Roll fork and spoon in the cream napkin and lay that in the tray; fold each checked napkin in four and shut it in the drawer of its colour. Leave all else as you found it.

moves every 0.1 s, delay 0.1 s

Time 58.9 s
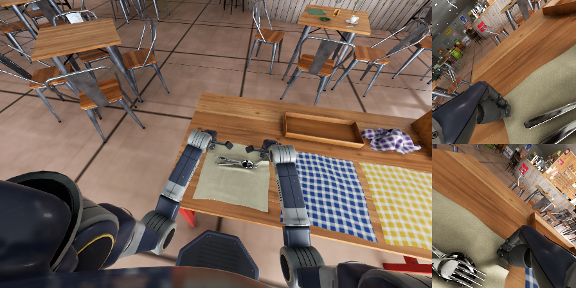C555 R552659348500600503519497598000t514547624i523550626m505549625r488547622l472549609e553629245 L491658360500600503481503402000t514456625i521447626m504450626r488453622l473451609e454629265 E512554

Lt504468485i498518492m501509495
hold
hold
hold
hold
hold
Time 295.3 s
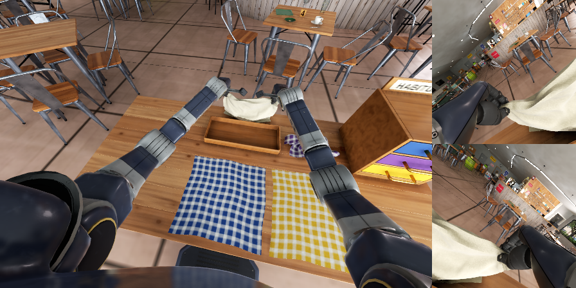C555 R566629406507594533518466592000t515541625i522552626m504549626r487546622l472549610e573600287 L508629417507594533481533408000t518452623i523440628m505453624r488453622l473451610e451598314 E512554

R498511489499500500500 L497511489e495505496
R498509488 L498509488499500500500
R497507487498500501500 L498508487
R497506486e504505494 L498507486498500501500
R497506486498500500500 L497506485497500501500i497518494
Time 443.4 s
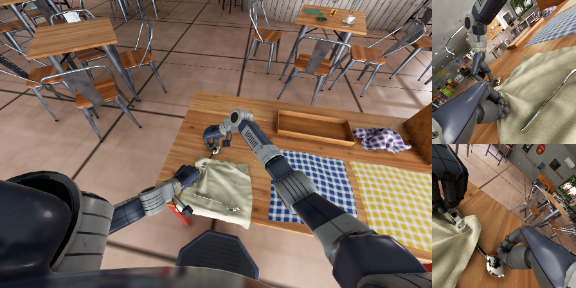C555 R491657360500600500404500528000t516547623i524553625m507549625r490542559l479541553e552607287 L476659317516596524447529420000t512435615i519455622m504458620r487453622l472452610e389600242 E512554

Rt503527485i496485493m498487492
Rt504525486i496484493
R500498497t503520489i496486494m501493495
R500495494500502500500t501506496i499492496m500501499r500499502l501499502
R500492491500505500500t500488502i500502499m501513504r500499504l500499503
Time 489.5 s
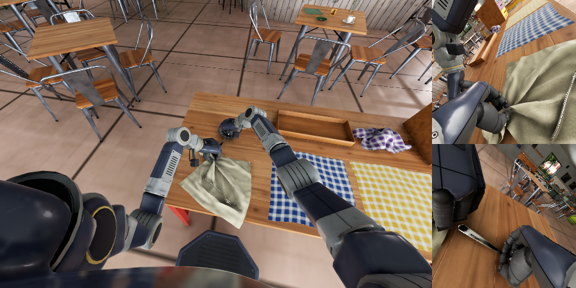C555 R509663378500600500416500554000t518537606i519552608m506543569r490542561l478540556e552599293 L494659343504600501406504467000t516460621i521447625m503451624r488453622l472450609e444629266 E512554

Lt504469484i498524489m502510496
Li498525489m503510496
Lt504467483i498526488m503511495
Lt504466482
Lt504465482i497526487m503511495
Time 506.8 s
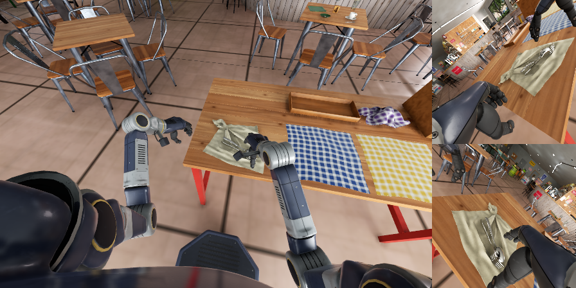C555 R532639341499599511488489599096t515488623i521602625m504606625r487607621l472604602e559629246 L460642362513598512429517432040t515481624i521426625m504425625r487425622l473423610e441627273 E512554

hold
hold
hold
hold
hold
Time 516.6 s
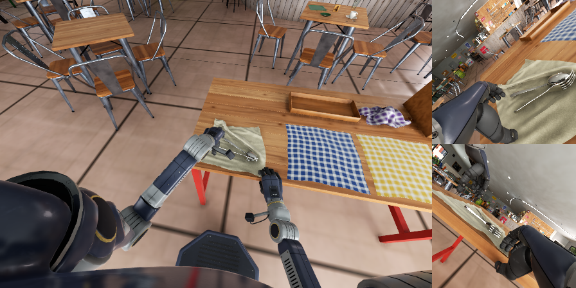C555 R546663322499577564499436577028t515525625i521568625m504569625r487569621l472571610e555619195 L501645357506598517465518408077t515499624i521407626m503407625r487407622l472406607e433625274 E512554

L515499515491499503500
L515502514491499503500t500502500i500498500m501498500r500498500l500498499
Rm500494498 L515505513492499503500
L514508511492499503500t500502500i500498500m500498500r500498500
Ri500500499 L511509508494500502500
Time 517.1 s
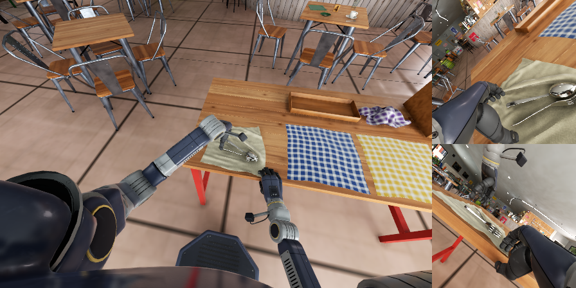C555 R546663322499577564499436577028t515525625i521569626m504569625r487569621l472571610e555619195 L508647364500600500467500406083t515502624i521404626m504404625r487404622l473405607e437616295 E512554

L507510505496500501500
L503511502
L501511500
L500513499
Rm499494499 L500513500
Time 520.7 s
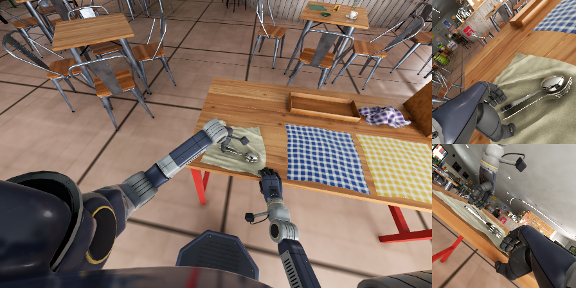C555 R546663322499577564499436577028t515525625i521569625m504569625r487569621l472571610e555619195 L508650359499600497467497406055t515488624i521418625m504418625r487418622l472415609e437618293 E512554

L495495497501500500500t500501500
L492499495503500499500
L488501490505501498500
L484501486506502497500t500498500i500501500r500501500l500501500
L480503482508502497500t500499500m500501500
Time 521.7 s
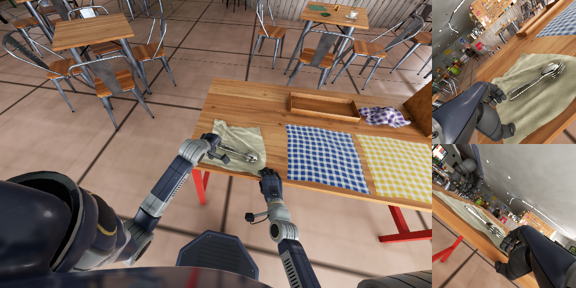C555 R546663322499577564499436577028t515525625i521569625m504569625r487569621l472571610e556619195 L494649348508598517463519409053t515487624i521419625m504418625r487418622l472416610e448630248 E512554

L481503483509501497500t500500501i500501500r500501500e555486443
L479508480508502498500t500499500m500501500l500501500
L479508482507502498500t500499500
L486506488505501499500
L494503495e495497491
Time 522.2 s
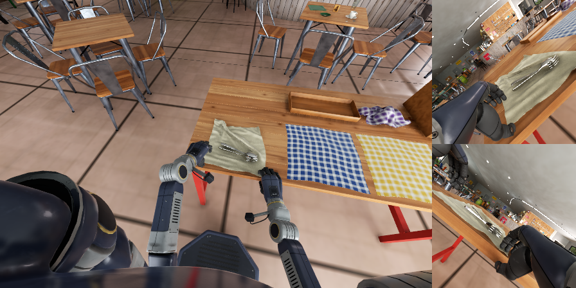C555 R546662322499577564499436577028t515525625i521569625m504569625r487569621l472571610e555619195 L483651340514594531463534414052t515487624i521420625m504419625r487419622l472417610e466622225 E512554

Le488502499
L499500500500500500500t500499500r500501500e488503500
Rm500495498 L497502498501500499500i500501500m500501500e492500496
L496504496502500499500e494498493
L497508496e495498494
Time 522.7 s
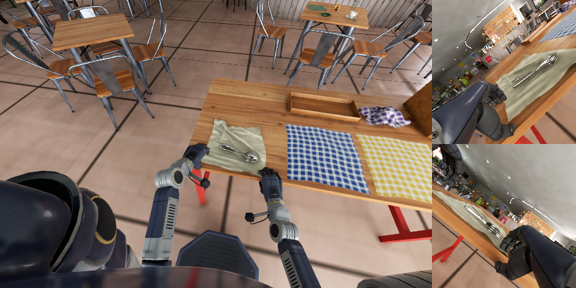C555 R546663322499577564499436577028t515525625i521569625m504569625r487569621l472571610e555619195 L482652339515593533463536414051t515486624i521420625m504420625r487419622l472417610e461623223 E512554

L499510498e495500497
L500512500
Rm500494499 L500514500
L500515500
L499514500
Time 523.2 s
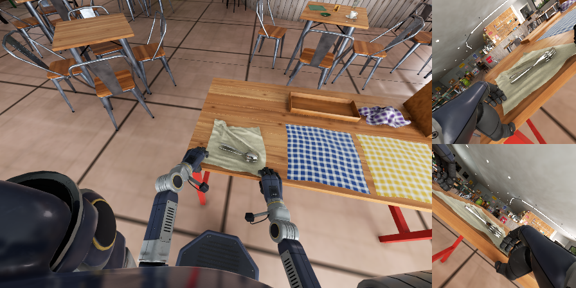C555 R546663322499577564499436577028t515525625i521569625m504569625r487569621l472571610e555619195 L481659338515593534463537414051t515486624i521420625m504420625r487420622l472417610e459623223 E512554

L499511500
L500507499
hold
Rm500494499 L500505499500501500500t500497500i500503500m500504501r500503500l500503500
L501505498501501500500t500496500i500502500m500501501r500505500l500506500
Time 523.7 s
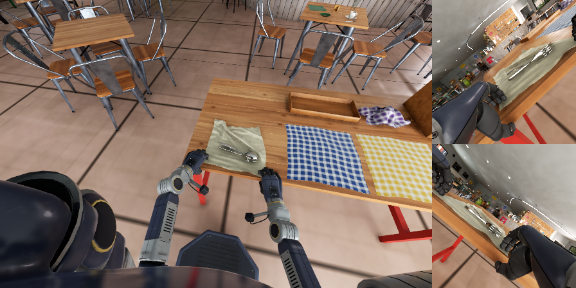C555 R546663322499577564499436577028t515525625i521569625m504569625r487569621l472571610e555620195 L481662338515592535464538415051t515486624i521420625m504419625r487420622l472417610e458623223 E512554

L501505496502500499500t500497500i500503500m500502501r500503500l500502500
L502505494504500497500t500496500i500505500m500505500r500504500l500503500
L502504492506501497500t500496500m500505500r500505500l500504500
L501504492507501496500m500505500l500503500
L501504493508501496500t500497500i500505500m500505500l500503500
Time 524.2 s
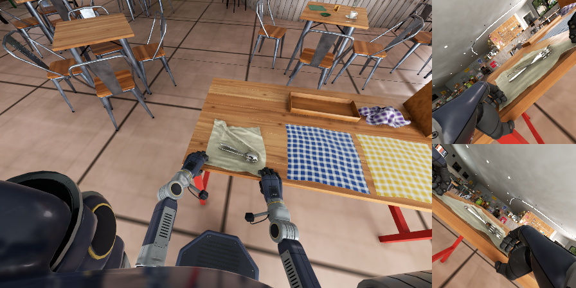C555 R546662322499577564499436577028t515525625i521569625m504569625r487569621l472571610e555619195 L482662336519588544465548419042t515480624i521424625m504421625r487427622l472424610e452621218 E512554

L500503494508500496500t500497500i500505500m500505500r500503500l500504500e468497495
L500503496507500497500t499497500i500505500m500505500e475497497
L499504496505500498500t499497500i500505500m500506500e488498498
L499505496504500498500m500506500e505498495
L499504497504499498500t500496499i500504499m500503499r500503500l500503500e516498494
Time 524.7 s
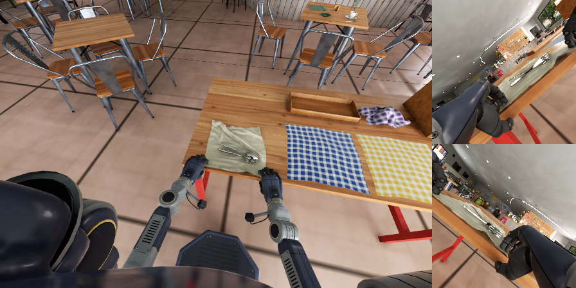C555 R546662322499577564499436577028t515525625i521569625m504569625r487569621l472571610e555619195 L482663335524580555468560427034t515476624i521428626m504426626r487430622l472428610e444619215 E512554

L500503498503499499500t501489497i500508498m501505498r500504500l500504500e513498496
Lt502483496i500512498m501507498
Lt500503501i500502500m500504500r500498500l501498500
Lt500502501i500502500m500502500r500501500l501501500
Lt500500501i500504499m500502499r500502500l500502500
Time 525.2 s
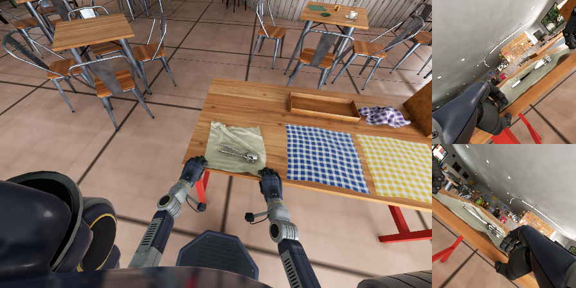C555 R546663322499577564499436577028t515525625i521569625m504569626r487569621l472571610e555619195 L482663334525577559469564429024t516469623i521431625m504429625r487433622l472431610e447619215 E512554

Rm501494498 Lt500505501i500501500m500502500r500501500l500500499
Lr500497500l500497500
Lm500503500r500496499l500496500
hold
Lm500504500r500499500
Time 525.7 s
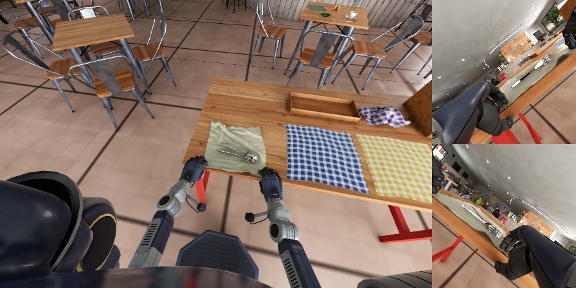C555 R546663322499577564499436577028t515525625i521569625m505569625r487569621l472571610e555620195 L482663334525577559469564429030t515474624i521430626m504429625r487431621l472429609e447619214 E512554

R499504499499499500500t500502499m499498499r500496500l500496500 Lt500499500m500501500r500504500l500504500
R499504498500500500500t500506499i500498500r500495500l500494500 L500503498501500500500t500493499i500504499m500502499r500505500l500505500
R499504497502500500500t500501500i500499500m499500500r500497500l500496500 L500503497502500499500t500499500i500501500m500501500r500504500
R499503496504500500500t500505499i500498500m500498500r500498500l500498500e511498499 L500502497503500498500t500493498i500505499m500503499r500502500
R498502496504500500500t500499500m500499500 L500501497504501498500t500499500i500501500m500505500r500500501
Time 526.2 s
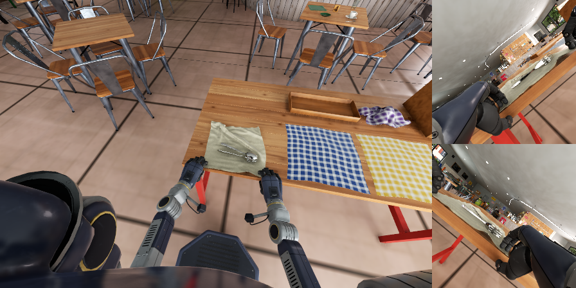C555 R546663321499575566499434575026t515529624i521569625m504570625r487565621l472567610e558619195 L482663334526575561470566431027t515471624i521430626m504429625r487435622l472433609e451618213 E512554

R499502496505500500500t500501500i500495500m500495500 L500501496505501498500m500505500r501500500
R498501496505500500500t500501501i500495500m500495500r500499500l501498499 L500500496505500498500t500500501i500499500m500505500r500499500l500501500
R498500497504499500500i500494500m500495500 L500499497504500498500m500506500
R498500498503499500500t500503500i500493499m500494499r500497500l500497500 L500499497503500498500t500497500m500507499l500503500
R498500498503500501500t500501500i500496500m500496500r500497500l500497500 L500498498503500498500t500499500i500501500m500504499l500502500
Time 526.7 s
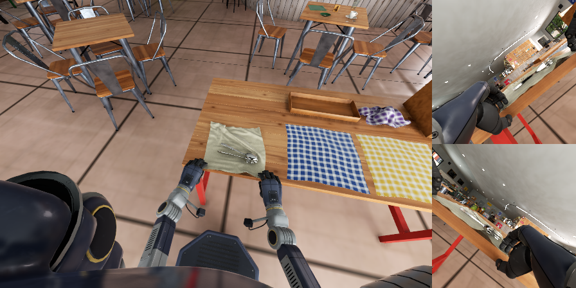C555 R546663320499569573499427569020t515531624i521565626m504566626r487563621l473565609e561619195 L482663333529569567472572437022t515469624i521430625m504434626r487435622l472435609e456617213 E512554

R499500498t500506499i500495499m500498499r500495500l500496500 L500498498503500499500t500496499i500504500m500502499r500501500l500502500
R499499498502500500500t500501500i500497500m500498500r500499500l500498500 L500498498502500499500t500501500i500502500m500502500r500502500l500502500
R499498498t500504500i500493499m500494499r500496500l500497500 L500497499502500499500t500497500i500509500m500505500r500505500l500505500
R498497499502500500500t500503500 L500497499502500499500i500511500r500505500
R499497499502500500500i500493499m500495500r500495500l500495500 L500497499i500506500m500506500r500505500l501506500
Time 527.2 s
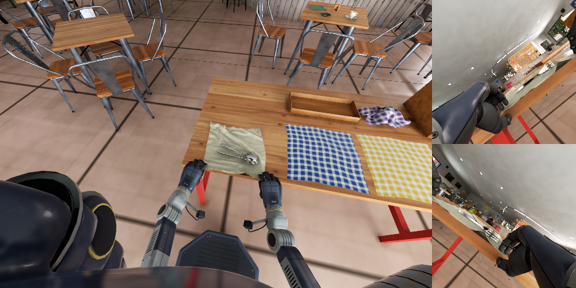C555 R545662319499566575499425566010t515535624i521560626m503561625r487558622l472560609e562618194 L482661332530565570474576440013t515466624i521436626m504440625r487438622l472440609e458617212 E512554

R499498499t500504500i500495500m500495500r500495500l500495500 L500498499t500497501i500506500m500505500r500505500l501506500e497500499
Ri500495500m500495500r500495500l500495500 L500499499501500500500i500506500m500505500r500505500l500505500e495501499
Rt500503500i500494500m501495500r500495500l500495500 Lt499496500m500506500r500505500
Rt500504500i500493499m501494500r500495500l500495500 Lt499494500i500507499m500505500r500506500l500506500
Rt499504500i500493498m500494499r500495500l500495500 Lt500494500i500507499m500506500r500506500
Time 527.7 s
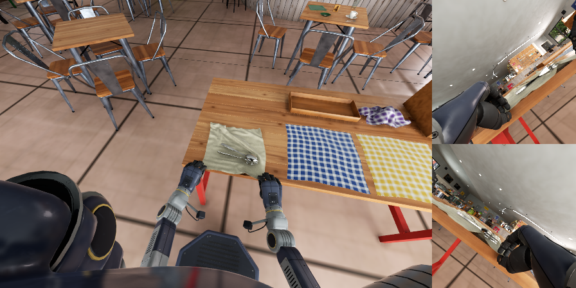C555 R545660320499564577499423564000t516539624i522554626m504554626r487551622l472553609e562618194 L482660332530564571474577441000t515462625i521447626m504447626r487445622l472447610e457617212 E512554

Rt499505500i499497499m500493499 Lt500494500m500506499r500506500
Rt500506500m500498499 Lt500493499m500503498r500505500
Rt500507499 Lt501492497m501505497
Rt501506498i499495499m500495498r501499499 Lt502484494i499508497m501507496
Rt501509496i499492497r501498499 Lt501490496i499506498m501507498
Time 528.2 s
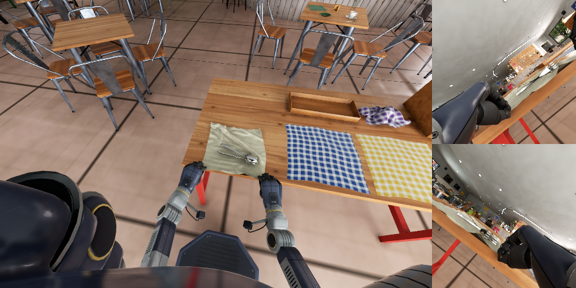C555 R545660320499564577499423564000t515542625i521554626m504553627r487548622l472549609e562618194 L482660332530564571474577442000t515459625i522449626m504448627r487453622l472452610e457617212 E512554

R500502500m501493497 L500501500
R500500499 L499499500t501491497
R500498499 L499498499t502489497i499506498m501507497
R499496499i500493498 L500496499t502488496i499506498
R499494498t502510497 L500494499t502487495i499507497
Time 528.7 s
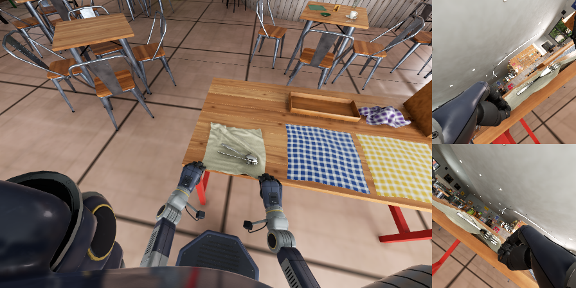C555 R545659319499565576499424565000t514542625i521552626m504551626r488546621l472549609e562618193 L482659331530564570474577441000t514458625i521450625m504449627r487453622l472452610e457616211 E512554

R500494498t502512496i500492497 L500494499t502486495m500507496
R500496499t502513496i499492497m500495498 L500496498t502485494i499508497
Rt501514495i499491497m500494498 L500498499t502485494i499508497
Rt501515494m500494497 Lt503486494i499509496m501507496
Rt502516494i499490496 Lt503486494i499510496
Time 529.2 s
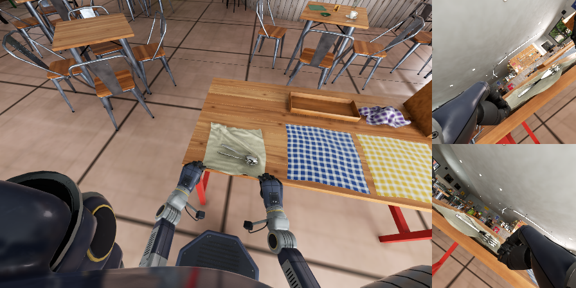C555 R545658319499565576499424565000t515542625i521552626m504550626r488546621l472549609e561617192 L482657331530564570474577441000t514454623i521451625m503450626r487453622l472452610e457616210 E512554

Rt502518493i499489496m501494497r500499499 Lt503484493
Rt502519493 Lt503484493i499511496m501507496
Rt502520492i498488495m501493496 Lt503483493
Rt502521491i497488495
R499500500t502522491i497487495m500492496
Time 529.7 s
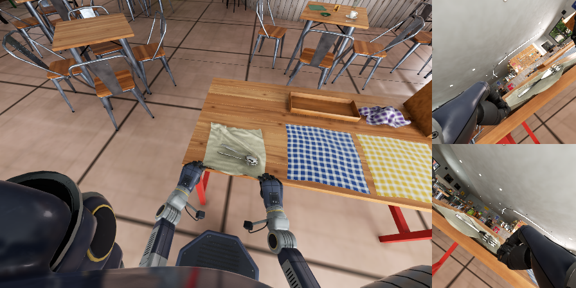C555 R545658319499565576499424565000t515543625i521551626m505551626r488545620l472549609e561617192 L482657331530564570474577441000t514453623i520453625m504450626r487453622l472452610e457616210 E512554

Lm500508496
hold
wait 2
Li499509496
hold
hold
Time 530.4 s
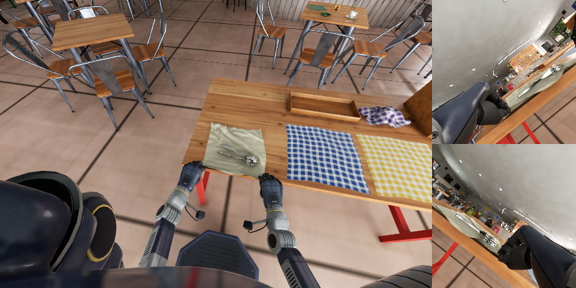C555 R545658319499565576499424565000t514543625i519551626m504550626r488545620l472549609e561617193 L482657331530564570474577441000t512452623i520454624m503452626r487453622l472452610e457616210 E512554

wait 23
R500496502 L500496502
R501492504499500500500 L500492504499500500500
R502489505 L501490506498500500500
R502488506499500500500 L501489507
R502487508498500500500 L502488509499500501500
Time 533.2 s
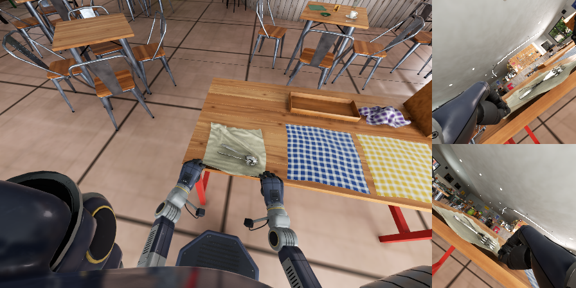C555 R545654321499565576499424565000t514542625i519551626m504550626r488545620l472549609e560618193 L482654333530565569474576440000t512452623i519454624m503452626r487453622l472452610e454617211 E512554

R503488509498500500500 L502487509498500501500
R502489509498500500500 L502489509498500501500
R502490509498500500500 L501490510498500501500
R502491510498500500500 L502491510498500501500
R502492511498500500500 L502492510498500501500
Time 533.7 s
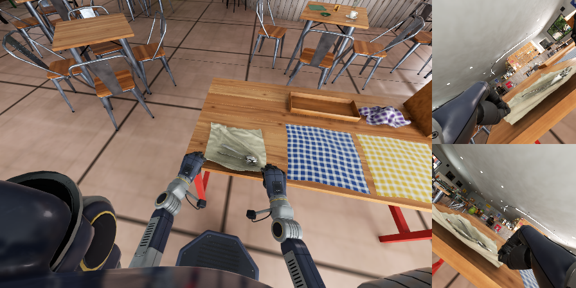C555 R547649326499568573500427568000t514542625i519551626m504550626r488545620l472549609e557620196 L483648338529568567473573437000t512452623i519454624m503452626r487453622l472452610e446619215 E512554

R502493512498500500500 L502493511498500501500
R502492512498500500500 L503493512498500501500
R502494511498500499500 L503494511e472505520
R502495510 L502493511e485504516
R502496510498500500500 L502495510499500500500e507505509
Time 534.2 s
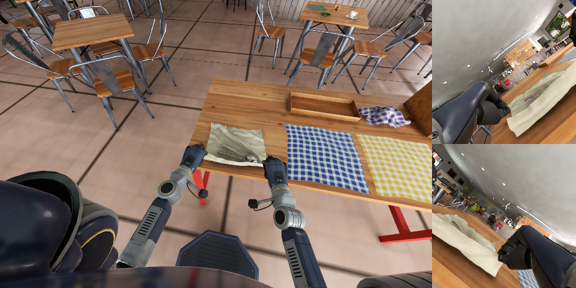C555 R548645332499571570499430571000t514542625i519551626m504550626r488545620l472549609e553623201 L485645344528571565471570435000t511452623i519454624m503453625r487453622l472452610e435623224 E512554

R503497511 L503497511498499501500e522506507
R503498513498500500500 L503498512497499501500t504505502i502496502m501497500r500496500l500496500e523507509
R503500513497500500500 L503499514497500501500e518506512
R503500514 L503500514498501501500e513506514
R503500514498500500500 L502501514498500501500t503499499i500500499m501500499
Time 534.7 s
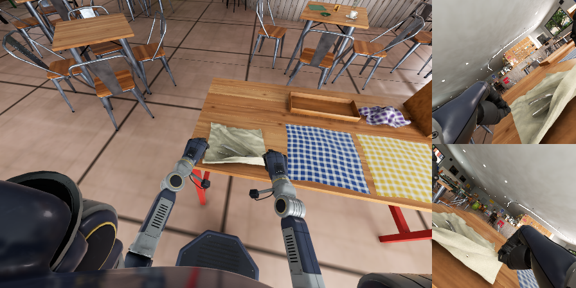C555 R549645339499574567499433574000t514542625i519551626m504550626r488545620l472549609e550626209 L486644352527574562471567432000t512453623i521452625m504450625r487450622l472448609e445626229 E512554

R503501514498500500500 L502502514498500501500t503496498i499502499m500501499
R503502514498500500500 L503502514498500501500t503492497i499504498m500503498
R502503513497500500500 L503503513498500501500t504485494i499508497m500505498
R503502512 L502502512498500501500t504487495i499507497m501504498
R504503512498500500500 L503502512498500501500t504491496i500505498
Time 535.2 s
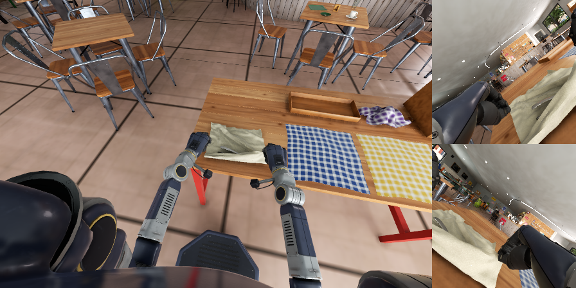C555 R551646347499577564499436577000t514542625i519551626m504550626r488545620l472549609e550628218 L488646360525577559469564430000t513450622i521453624m503450625r487449622l472448610e447628238 E512554

R502504511498500500500 L503503511498500501500t503495498i500503499m501503499
R502504510498500500500 L502504510t504493497i500504498m500503498
R502504509498500500500 L501504510499500501500t503492497
R502505509498500500500 L502505509498500501500
R502505508498500500500 L502505508t504489495i499505498m500504498
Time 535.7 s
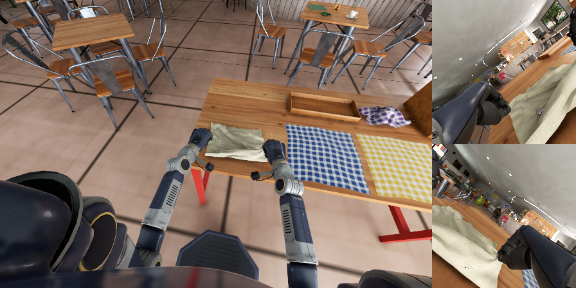C555 R552649353499579561499439579000t514542625i519551626m504550626r488545620l472549609e550629225 L489648366524579556468561427000t513451622i521453624m504450625r487449622l472448610e447630245 E512554

R502505507 L502505507499500501500t504489495i499506498
R501504505499500500500 L501504506499500501500
R501502504 L501503504499500500500t504491497i499505498
R500501502 Lt503493497i499504498m501503499
Lt503494498
